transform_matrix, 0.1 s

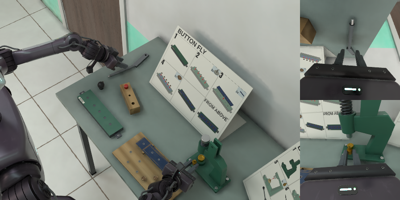R 630 -202 61, 86 32 -41, 35 -94 0, 15. L 622 385 53, 67 1 -74, -2 100 0, 34. Base. Camera 165 -725 1388, 28 52 -80, 88 -47 0
right matrix: 0.383 0.347 0.856 0.630 0.144 -0.938 0.316 -0.202 0.912 0.002 -0.409 0.061; gripper: 0.015
left matrix: -0.742 -0.019 0.670 0.622 -0.016 1.000 0.010 0.385 -0.670 -0.003 -0.742 0.053; gripper: 0.034
base: 0.000 0.000 0.000

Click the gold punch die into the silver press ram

right matrix: 0.383 0.347 0.856 0.630 0.143 -0.938 0.316 -0.203 0.913 0.002 -0.409 0.061; gripper: 0.000
left matrix: -0.742 -0.018 0.670 0.623 -0.015 1.000 0.010 0.383 -0.670 -0.003 -0.742 0.053
